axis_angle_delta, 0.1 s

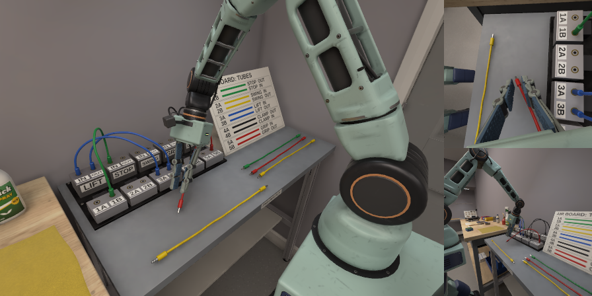R 449 61 83, -11 43 -90, 97 22 -1, 20. Base. Camera 42 395 518, 53 -67 -52, -77 -64 4

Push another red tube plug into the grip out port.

position: 0.0 0.2 -0.3; rotation: 0.49 -0.17 -0.85 2.3
base: 0.0 0.0 0.0
